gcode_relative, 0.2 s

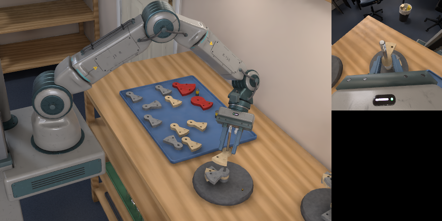R 515 -275 149, -53 -47 -71, -66 75 0, 30. Base. Camera -186 -1152 1024, 40 73 -56, 89 -46 3

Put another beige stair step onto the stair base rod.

G91 G1 X0.4 Y0.1 Z-22.8 A0.0 B0.1 C0.4 S21.1
